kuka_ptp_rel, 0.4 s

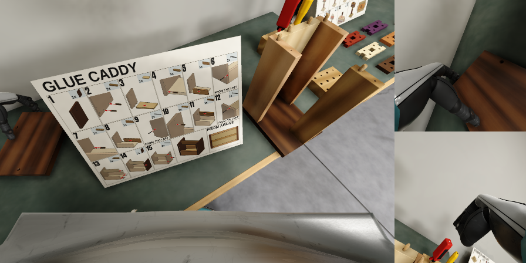R joints 56 53 -7 112 68 -63 7, 581 -299 1182, 58 27 -77, 70 32 64, 0, tips 21 44 80, 18 46 124, 6 44 74. L joints 4 79 -6 87 84 -52 -10, 436 552 827, -19 2 -98, -98 10 19, 96, tips 15 12 123, 21 -98 126, 4 -107 126. Torso joints 263. Base. Head 0 62. Camera 150 0 1298, 47 0 -88, 0 -100 0

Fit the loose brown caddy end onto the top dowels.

L: PTP_REL {A1 -1.50, A2 0.70, A3 0.74, A4 0.39, A5 0.32, A6 0.73, A7 0.80}
L: SET_index({index_x 0.1, index_y -0.5, index_z 0.0})
